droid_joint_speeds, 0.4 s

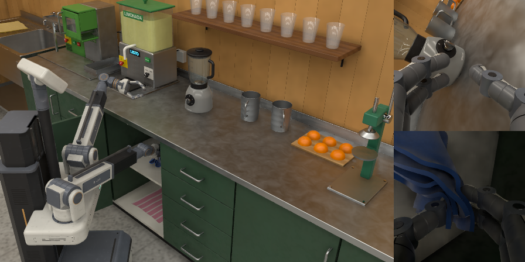R joints -57 83 183 12 -26 -14, 465 518 618, 37 75 -54, 25 48 84, 2, tips 0 -11 146, 12 8 146, -12 9 147. L joints 79 120 85 84 -101 -30, 364 528 1032, 94 -30 -18, -30 -45 -84, 20, tips 0 19 146, 12 -18 146, -12 -18 146. Torso joints 317. Camera 628 -1809 2073, 2 87 -49, 100 -2 1

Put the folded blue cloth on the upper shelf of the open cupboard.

[0.05, -0.03, -0.006, -0.08, 0.04, 0.10, 1.00, 0.000, 0.000, 0.000, 0.000, 0.000, 0.000, 0.000, 0.000, 0.000, 0.00, 0.00, 0.000, 0.00, 0.00, 0.00, 0.84, 0.000, 0.000, 0.000, 0.000, 0.000, 0.000, 0.000, 0.000, 0.000, 0.000]
